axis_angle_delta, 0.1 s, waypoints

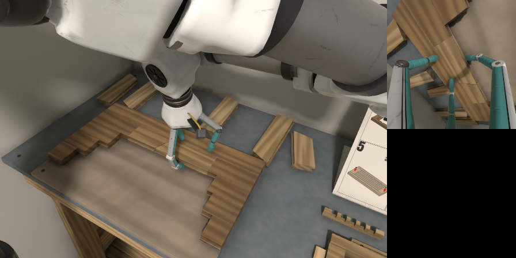R 384 -282 40, 27 -12 -96, -10 98 -15, 81, tips 0 -47 200, 41 24 200, -40 24 200. Base. Camera -146 -335 563, 76 7 -65, 12 -99 3

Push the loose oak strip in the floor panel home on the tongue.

position: 0.6 -0.3 0.0; gripper: 6.9; thumb: 0.0 0.0 0.0; index: -0.3 -0.2 0.0; middle: 0.0 0.0 0.0
base: 0.0 0.0 0.0
